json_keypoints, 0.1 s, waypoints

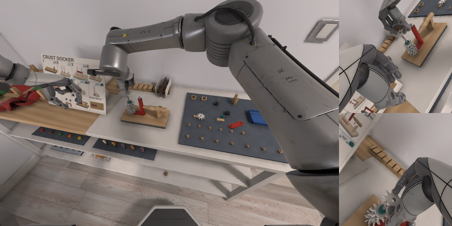R 635 219 168, 4 9 -100, 100 3 5, 17, tips 15 24 124, 19 65 126, 7 48 68, -11 46 60. L 511 407 203, 0 0 -100, -78 62 0, 30, tips 15 -28 135, 26 -74 136, 7 -74 135, -11 -44 71. Base. Head 0 46. Camera 136 4 532, 70 0 -72, 0 -100 0
{"right": {"points": [630.3, 208.7, 287.7, 617.0, 218.9, 167.5, 653.9, 220.1, 169.2], "thumb": [15.1, 23.8, 123.6], "index": [18.7, 65.5, 126.4], "middle": [7.2, 48.3, 67.8], "ring": [-10.8, 45.8, 60.2]}, "left": {"points": [510.6, 407.2, 323.5, 491.3, 422.4, 203.4, 530.3, 391.3, 203.5], "thumb": [14.7, -27.6, 134.7], "index": [25.5, -73.7, 135.9], "middle": [6.7, -73.5, 135.4], "ring": [-10.9, -43.7, 71.0]}, "base": [0.0, 0.0, 0.000], "head": [0.002, 0.797]}

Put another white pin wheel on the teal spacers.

{"right": {"points": [630.0, 209.6, 286.8, 625.0, 219.9, 166.9, 646.0, 220.6, 167.9], "thumb": [17.1, 39.1, 119.8], "index": [20.9, 51.5, 119.5], "middle": [7.2, 48.3, 67.7]}, "left": {"points": [511.1, 407.5, 323.7, 491.8, 422.0, 203.5, 530.4, 390.6, 203.9], "thumb": [14.9, -27.6, 134.7], "ring": [-10.9, -43.8, 71.0]}, "base": [0.5, 0.4, 0.000], "head": [0.003, 0.797]}
